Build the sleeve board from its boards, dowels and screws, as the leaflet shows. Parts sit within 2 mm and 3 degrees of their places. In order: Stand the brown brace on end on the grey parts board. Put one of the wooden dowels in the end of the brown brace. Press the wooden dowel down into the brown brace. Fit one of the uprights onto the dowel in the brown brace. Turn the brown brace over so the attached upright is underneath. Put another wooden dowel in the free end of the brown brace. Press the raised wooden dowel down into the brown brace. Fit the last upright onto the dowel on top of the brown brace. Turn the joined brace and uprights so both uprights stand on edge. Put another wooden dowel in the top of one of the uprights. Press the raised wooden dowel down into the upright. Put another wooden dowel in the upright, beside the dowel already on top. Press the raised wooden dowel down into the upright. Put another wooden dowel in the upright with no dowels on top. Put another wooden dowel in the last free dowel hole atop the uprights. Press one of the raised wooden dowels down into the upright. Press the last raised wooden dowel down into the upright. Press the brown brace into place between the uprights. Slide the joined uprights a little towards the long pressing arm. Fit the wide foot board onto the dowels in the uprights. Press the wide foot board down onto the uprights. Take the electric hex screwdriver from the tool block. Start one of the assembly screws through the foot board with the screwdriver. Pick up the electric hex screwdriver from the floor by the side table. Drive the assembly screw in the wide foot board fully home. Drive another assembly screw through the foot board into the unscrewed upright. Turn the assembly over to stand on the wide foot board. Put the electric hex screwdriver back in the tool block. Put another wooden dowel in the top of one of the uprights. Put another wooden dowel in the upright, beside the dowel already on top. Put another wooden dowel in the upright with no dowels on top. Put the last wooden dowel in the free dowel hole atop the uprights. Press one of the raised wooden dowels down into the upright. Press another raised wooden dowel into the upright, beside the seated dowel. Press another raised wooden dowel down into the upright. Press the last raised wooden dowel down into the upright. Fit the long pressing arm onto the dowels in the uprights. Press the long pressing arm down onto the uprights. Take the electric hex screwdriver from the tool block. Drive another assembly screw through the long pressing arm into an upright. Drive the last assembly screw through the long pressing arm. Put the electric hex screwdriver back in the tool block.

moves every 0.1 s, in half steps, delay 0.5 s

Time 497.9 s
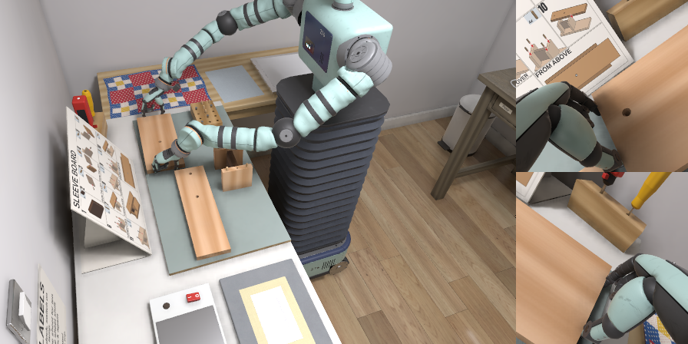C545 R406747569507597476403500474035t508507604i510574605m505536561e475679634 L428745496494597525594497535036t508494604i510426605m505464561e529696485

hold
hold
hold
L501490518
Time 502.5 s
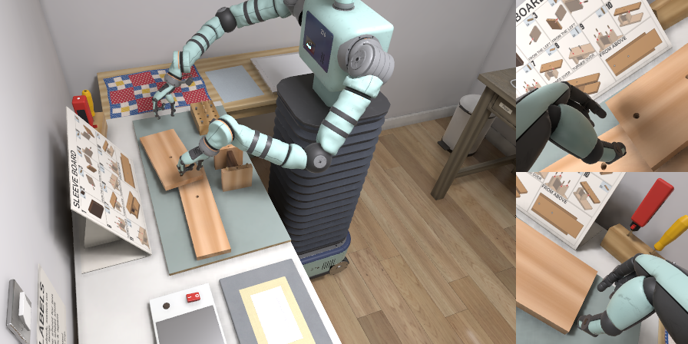C545 R420734549513594470407501462024t513513605i513563605m505536562e474677632 L453728476492598520589498545025t513486604i513435606m505464562e552706471

R502528496500498500500 L501520502
R505524493 L501518502
R506518494 L501514502
R507510496 L500506504
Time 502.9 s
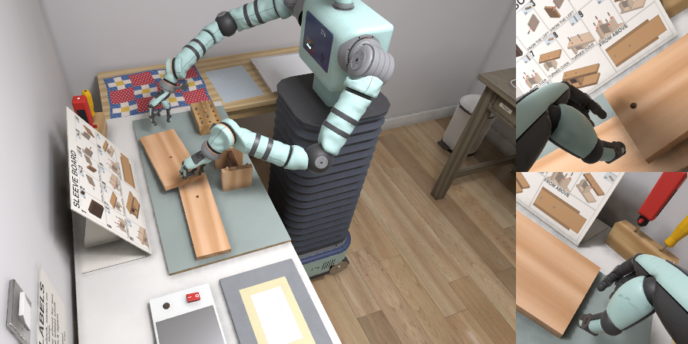C545 R416741549516593468410501457024t513514605i513564605m505536562e475680628 L454734476492598518587498549024t513486604i513435606m505464562e553708472

R505502497 L500502504
R503498498
hold
hold
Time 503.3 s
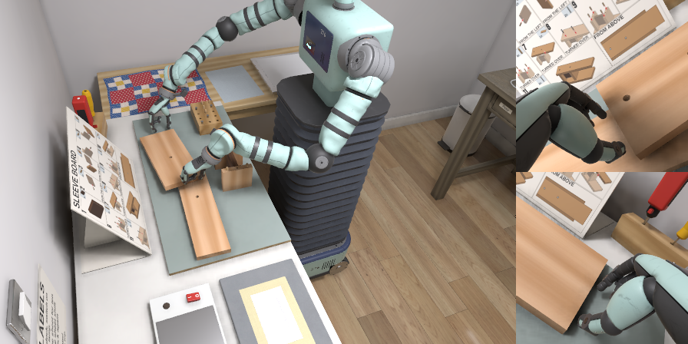C545 R416748548517593468410501456024t513514605i513564605m505536562e476683625 L454739476492598518587498549024t513486604i513435606m505464562e554709473

R503500501
R503502501
hold
hold
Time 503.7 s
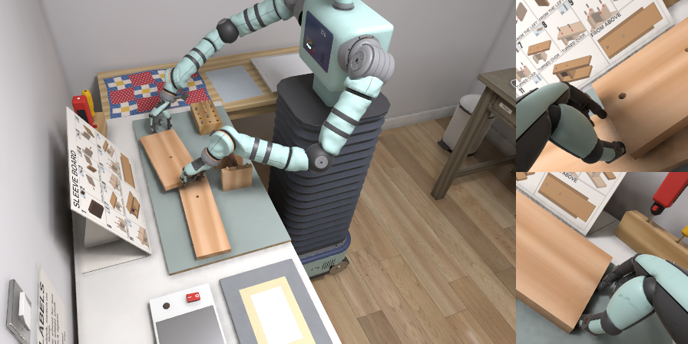C545 R417749547517593468410501456024t513514605i513564605m505536562e476683624 L454740477492598518587498549024t513486604i513435606m505464562e554709473

hold
R503496498 L502496503
R508496493 L498498508
R510496489 L495498512
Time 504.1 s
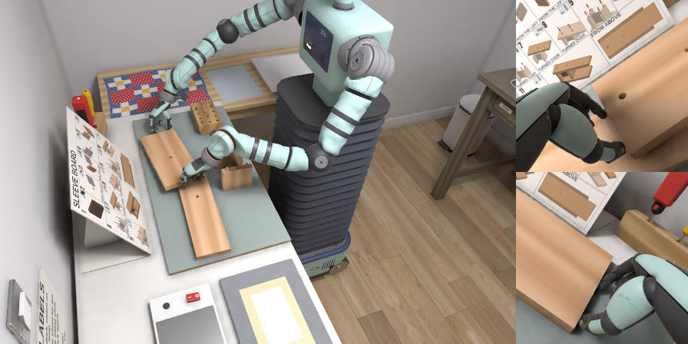C545 R417750548517593468410501456024t513514605i513564605m505536562e476684624 L454740477492598518587498549024t513486604i513435606m505464562e554709473

R509496488 L496498514
R510496485 L496498514i500501500
R510496485498500501500t503501500 L496498514
R510496485 L495498515t504501501i502501500
Rt505500500 Li502502500
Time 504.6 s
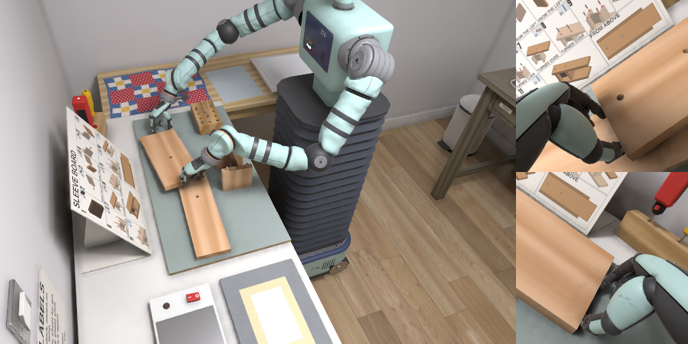C545 R417750547516593468410501456024t511514604i512565605m505536562e476684623 L453740478492598518587498549024t511486604i512435605m505464562e553709474

R511496484 L495498515t505501501
Rt506500500i502499500 Lt506501500
Ri503499500 Lt507501500i503502500
Rt507500501
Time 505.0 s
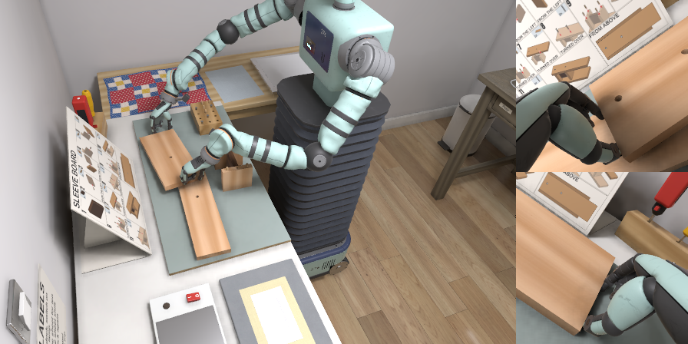C545 R418750546515594468409501458023t510515604i511565605m505536562e476684623 L453740478492598517587498550024t510485604i511435605m505464562e552709475

Rt508500501i503498501 Lt508500500
L496498516
Rt509500501 Lt509500500i504502500
R510496482t510500500i504498500
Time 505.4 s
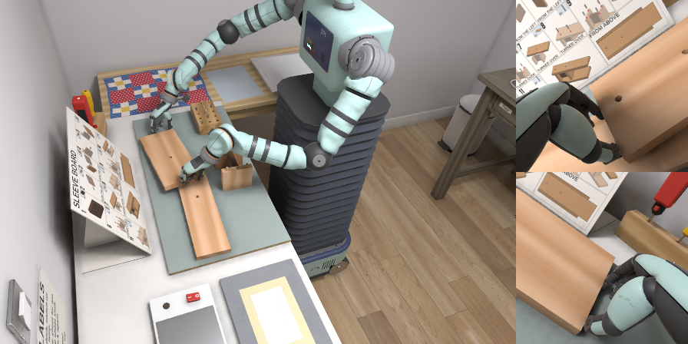C545 R418750546515594468409501458024t510515604i511565605m505536562e476684623 L453740478493598517586498550024t510486604i511435605m505464562e552709475

Lt510500500i504503500
Rt511500500i504498500 Lt511500501
hold
Rt512500500i505498500 Lt512500501i505503501
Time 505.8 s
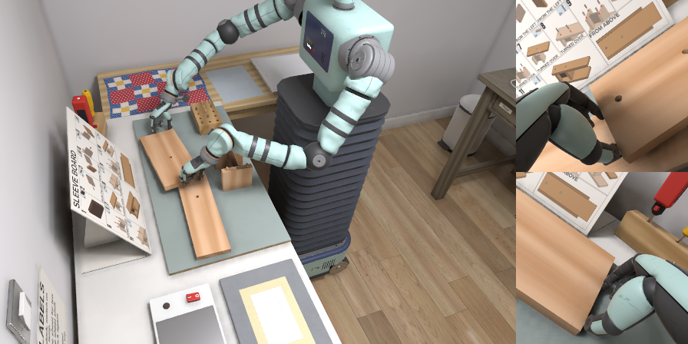C545 R417750546515594469409501458023t510515604i511565605m505536562e476684623 L453740478493598517586498550024t510486604i511435605m505464562e552709475

R513494483
Rt513500500i505498501 L496496516t513500500
R513490483 L494494517i505503500
R515486482t513501500 L494492517t513499500
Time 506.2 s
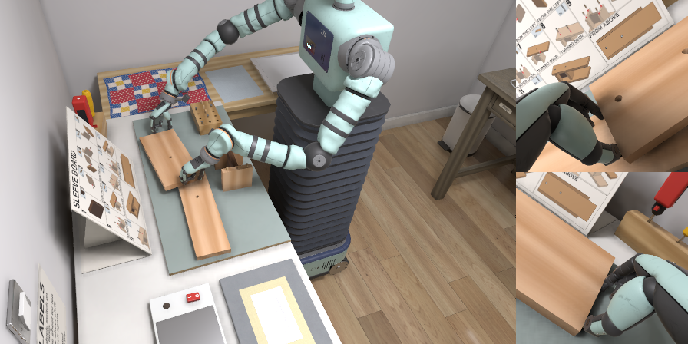C545 R417750546515594469409501458024t510514604i511564605m505536562e476684623 L453740478493598517587498550024t510486604i511435605m505464562e552709475

R515482482497500499500t514501500i506497500 L495488515504504502500t514499500
R517478481 L495484515505504504500i505503500
R518476483497500499500 L495482515505504504500
R519474482t514501500 L495480515506506503500t515499499i506503500
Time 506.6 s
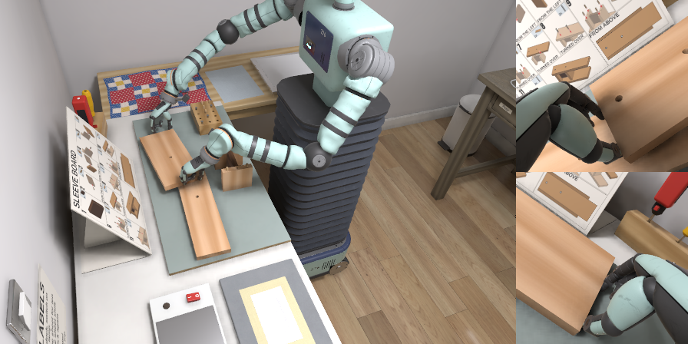C545 R417749547515594469409501458024t511514604i512565605m505536562e476684624 L452740478493598517587498550024t510486605i512436605m505464562e552709475

R523472480497500499500t514501500 L498478513
R525472479t514501500 L500480512505506504500t515498499
R525472479497502499500t515501500 L500480512i505504500
R526472478 L501480509506506503500t515498500
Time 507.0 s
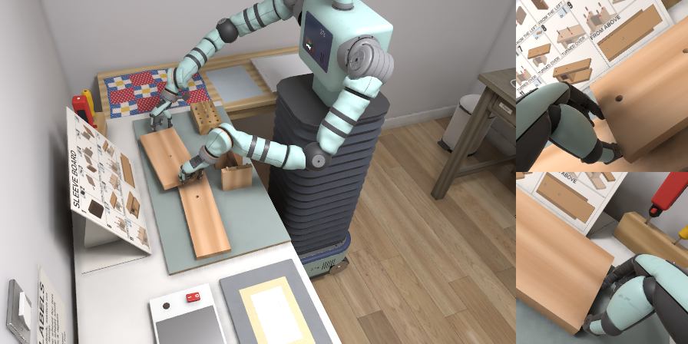C545 R418747547514594470409501459024t511514604i513565605m505536562e476683625 L452738477493598517587498549024t511486605i512436605m505464562e552708474

R530474476496500500500 L502482508
R530474476496502500500 L505482509505506501500
R530474476497502499500 L507482508506506503500t516498499
R531476475497500499500t515502499 L506484506505506504500t516497499
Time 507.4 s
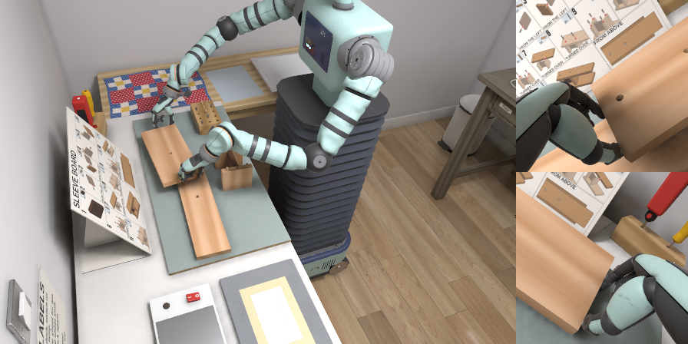C545 R420743547513595471408501462024t512514605i513564605m505536562e475682628 L453735476493598519588498547024t512486604i513435605m505464562e552708472

R531476475497500499500 L506484506504506502500i504504500
R530474476497502499500 L507484508505506501500
R530474476497502499500 L507484508506506503500
R531476475i504497500 L506482506t516497499
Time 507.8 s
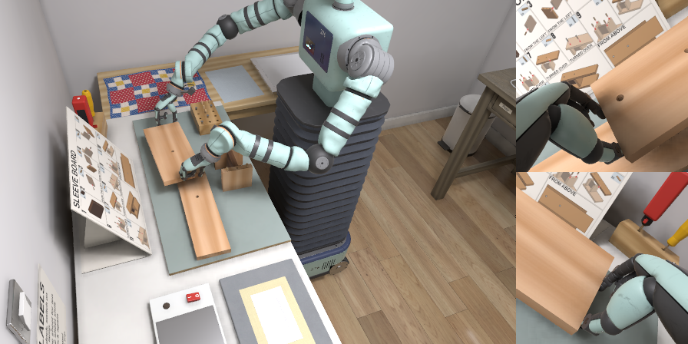C545 R424739546512595471407501464024t512514605i513564605m505536562e476681629 L454732474493598521590497544024t512486604i513436605m505464562e554707470

R531476475497502499500 L506482506505504504500i503503500
R531476475 L509482507506506503500t516496499i503503500
R531474475497500499500i503497500 L509482507
R532474476497502499500t514503499 L509482507504504502500
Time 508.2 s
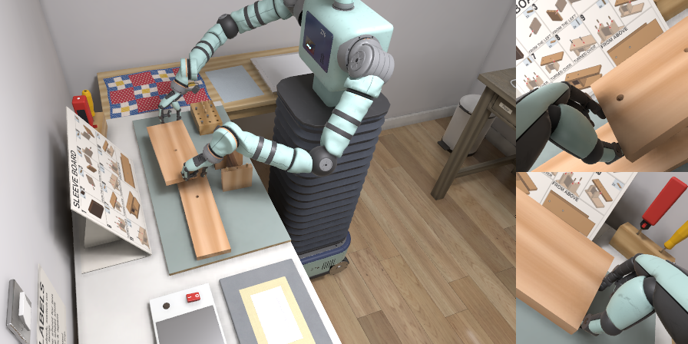C545 R428735544511595472406501466024t512514604i513564605m505536562e476681630 L457729471493597522591497541024t512486604i513436605m505464562e556706467

R531474477 L510480508505504504500t517496499
R531474477496500500500t515503499 L510480508506504503500
R531472477497502499500 L508480509505504501500i503503500
R530474480 L509480511504504502500t517496499i502503500
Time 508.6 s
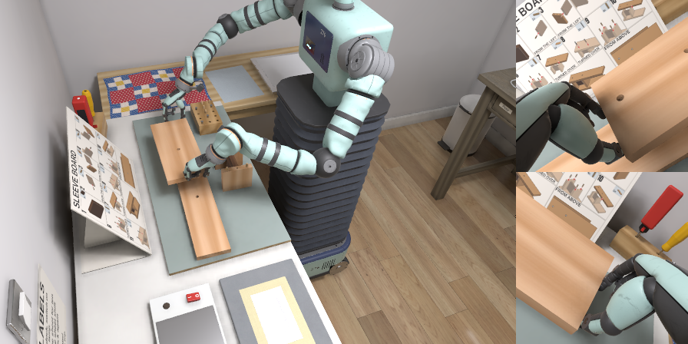C545 R432731542510596473405501469024t513514604i513564605m505536562e476681630 L459726469493597523592497539024t512486604i513436605m505464562e557706465

R529474478 L509480511
R527476479497500499500 L508480509505502501500t517495499
R527478482t515503499 L506480510505504501500
R524480481497500499500 L507482512t518495499
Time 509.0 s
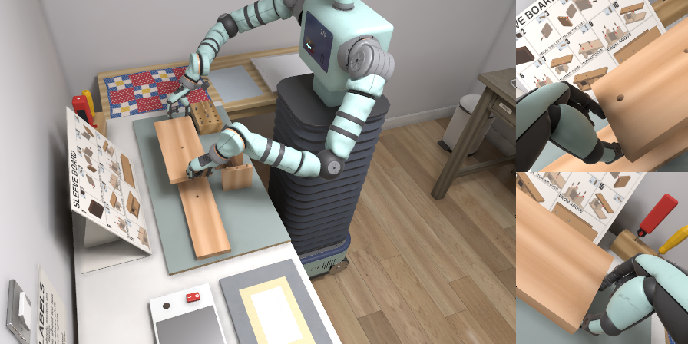C545 R437726541509596474404501471024t512514604i513564605m505536562e475681630 L462723466494597524593497536024t512486604i513436605m505464562e559705462

R522482482 L505486513
R520484483496500500500 L504488514
R517486485 L502488515504502502500
R514490485
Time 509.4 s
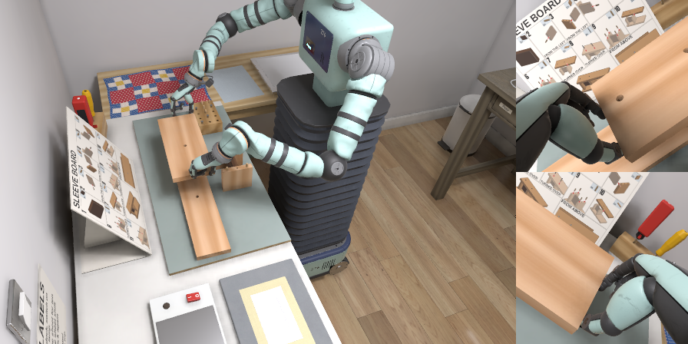C545 R440723540508596474404501472024t513514604i513565605m505536562e475680629 L464720465494597525594497534024t512486604i513436606m505464562e561704460

R512492486496500498500 L498494517
R512492486i503497499 L498494517504500502500t517495499
hold
hold
